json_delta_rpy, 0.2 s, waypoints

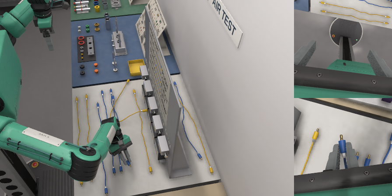R 576 -259 104, 26 -51 -82, -89 -46 0, 13. L 328 114 603, 0 0 -100, 0 -100 0, 110. Base. Camera 540 -935 1355, 13 64 -76, 98 -19 0

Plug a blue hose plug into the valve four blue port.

{"right": {"position": {"x": 2.7, "y": 22.3, "z": 6.0}, "rotation": {"roll": 0.0, "pitch": 0.1, "yaw": 9.0}, "grip": 0.00}, "left": {"position": {"x": -0.1, "y": 0.0, "z": 0.1}}, "base": {"forward": -0.1, "left": -0.1, "turn_left": 0.0}}
